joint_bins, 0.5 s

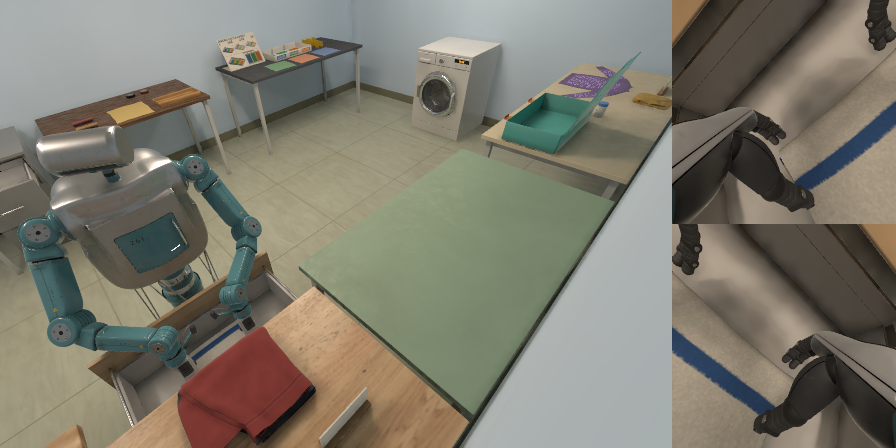R joints 44 20 -60 78 19 -66 52, 520 -116 631, -21 -1 -98, 98 0 -21, 84, tips 15 -2 124, 21 96 125, 4 96 125. L joints 42 16 -56 77 15 -68 51, 518 99 630, -21 0 -98, -98 -1 21, 83, tips 15 2 124, 21 -96 125, 4 -96 125. Torso joints 241. Base. Camera 1231 -15 1745, -58 46 -67, 67 74 -7

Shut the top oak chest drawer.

124 143 134 177 126 98 137 223 128 128 128 128 128 128 128 128 128 124 141 133 178 125 95 136 221 128 128 128 128 128 128 128 128 128 128 128 128 128
